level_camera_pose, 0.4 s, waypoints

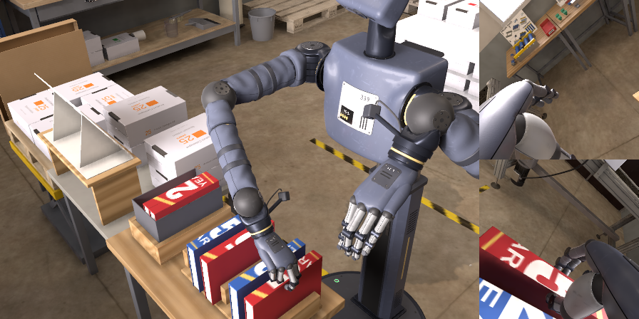R 54 979 871, 0 100 0, 63 0 -78, 28, tips 15 28 123, 23 70 125, 6 71 125, -10 40 62, -21 39 56. L 189 617 652, 0 100 0, 80 0 60, 96, tips 15 12 123, 21 -106 124, 4 -106 125, -13 -107 122, -28 -104 102. Camera 1142, -3 57 82, 100 6 0
R514745468500600500563500422028t500500500i500500500m500500500r500500500l500500500 L547654413500600500580500560096t500500500i500500500m500500500r500500500l500500500

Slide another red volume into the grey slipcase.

R514741468500600500563500422013t504537484i498477493m499478492r500500496l500501497
